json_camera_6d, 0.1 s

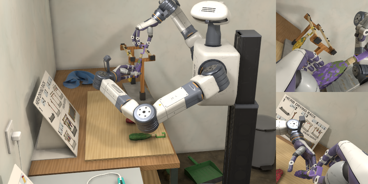R 21 -232 1798, -11 95 30, -99 -8 -11, 26, tips 15 25 126, 20 57 125, 4 74 125, -13 75 122, -28 77 109. L -7 -106 1829, 96 -1 27, 26 35 -90, 65, tips 15 -7 124, 21 -87 125, 5 -87 125, -13 -88 121, -28 -89 109. Base. Camera 827, -2 -93 -37
{"right": {"position": [0.021, -0.232, 1.798], "rotation": [0.084, 0.305, -0.949, -0.990, -0.082, -0.114], "gripper": 0.026, "thumb": [0.015, 0.025, 0.126], "index": [0.020, 0.057, 0.125], "middle": [0.004, 0.074, 0.125], "ring": [-0.013, 0.075, 0.122], "little": [-0.028, 0.077, 0.109]}, "left": {"position": [-0.007, -0.106, 1.829], "rotation": [0.083, -0.935, -0.344, 0.255, 0.353, -0.900], "gripper": 0.065, "thumb": [0.015, -0.007, 0.124], "index": [0.021, -0.087, 0.125], "middle": [0.005, -0.087, 0.125], "ring": [-0.013, -0.088, 0.121], "little": [-0.028, -0.089, 0.109]}, "base": [0.000, 0.000, 0.000]}

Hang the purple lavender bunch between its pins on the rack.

{"right": {"position": [0.023, -0.262, 1.817], "rotation": [0.075, 0.308, -0.948, -0.992, -0.074, -0.102], "gripper": 0.010, "thumb": [0.016, 0.034, 0.125], "index": [0.020, 0.049, 0.122], "middle": [0.004, 0.074, 0.126], "ring": [-0.013, 0.075, 0.122], "little": [-0.028, 0.077, 0.109]}, "left": {"position": [-0.022, -0.095, 1.817], "rotation": [0.156, -0.930, -0.331, 0.246, 0.362, -0.899], "gripper": 0.066, "thumb": [0.015, -0.006, 0.124], "index": [0.021, -0.087, 0.125], "middle": [0.005, -0.088, 0.125], "ring": [-0.013, -0.087, 0.121], "little": [-0.028, -0.089, 0.109]}, "base": [0.000, 0.000, 0.000]}
